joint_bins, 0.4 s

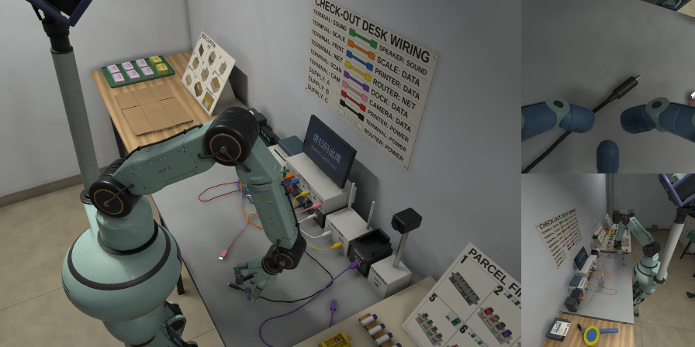R joints 43 47 112 10 48 -120, 250 -209 46, -30 40 -86, 42 87 26, 23, tips 0 -20 133, 17 10 132, -17 10 133. Torso joints 322. Base. Camera -78 -919 1112, 36 68 -63, 88 -47 0

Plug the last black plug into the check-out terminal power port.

125 134 142 134 108 127 42 128 128 128 128 128 128 128 128 128 128 128 128 128
